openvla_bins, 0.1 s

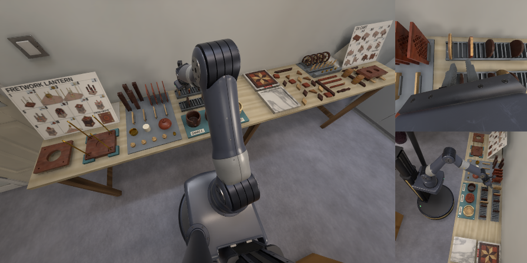R -85 -287 834, -11 -7 99, 83 -55 6, 24. Base. Head -12 57. Camera 1486, 0 -54 -84

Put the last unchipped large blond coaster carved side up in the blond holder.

119 124 132 123 125 139 55 128 128 128 128 128
